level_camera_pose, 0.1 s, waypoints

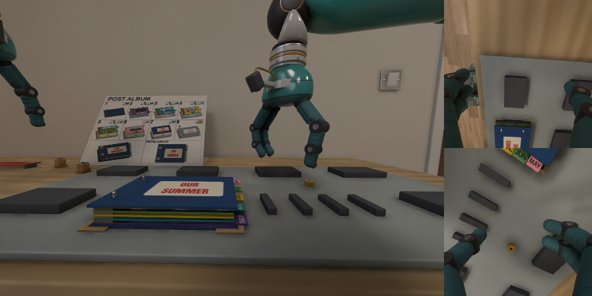R 111 40 288, -1 100 0, -54 -1 84, 73, tips 0 -51 146, 12 39 142, -12 39 141. L -354 -25 236, 0 100 -1, 1 1 100, 124, tips 0 71 146, 12 -70 147, -12 -70 146. Base. Head 1 6. Camera 117, 0 10 99, 100 0 0
R528510322499600500446499584073t500500500i500500500m500500500 L411494309500600499501501600124t500500500i500500500m500500500 B500500500 E500500

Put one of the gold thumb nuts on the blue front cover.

R542511327499600500432499574050t500512491i500488489m500488490 L411494309500600500501500600124i500501500 E501500
